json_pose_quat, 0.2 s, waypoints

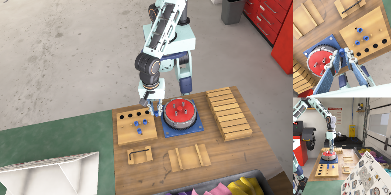R 495 -122 151, 0 1 -100, -25 -97 -1, 18. Base. Camera 1023 -134 903, -63 -2 -77, 13 98 -13
{"arm": {"position": [0.495, -0.122, 0.151], "rotation": [0.004, -0.992, 0.128, 0.001], "gripper": 0.018}, "base": [0.000, 0.000, 0.000]}

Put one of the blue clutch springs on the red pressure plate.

{"arm": {"position": [0.478, -0.083, 0.154], "rotation": [0.000, -0.980, 0.199, 0.001], "gripper": 0.011}, "base": [0.000, 0.000, -0.001]}
